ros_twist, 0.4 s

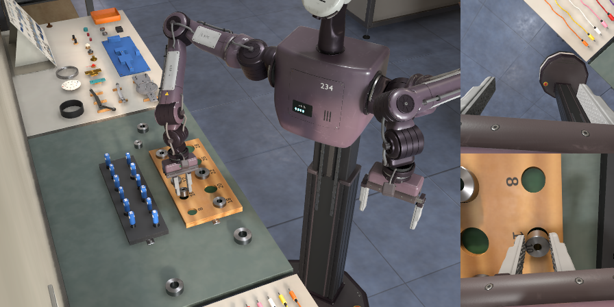R 268 -389 32, 10 14 -98, 82 -58 0, 31. L 427 321 401, 0 0 -100, 0 -100 0, 110. Base. Camera 1445 519 1350, -67 -41 -62, -51 86 -1

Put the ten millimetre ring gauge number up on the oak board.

right_twist: {linear: {x: -0.002, y: -0.001, z: -0.022}, angular: {x: 0.00, y: 0.00, z: 0.00}}
right_gripper: {position: 0.000}
left_twist: {linear: {x: 0.001, y: 0.000, z: 0.000}, angular: {x: 0.00, y: 0.00, z: 0.00}}
left_gripper: {position: 0.110}
cmd_vel: {linear: {x: 0.000, y: 0.000}, angular: {z: 0.000}}
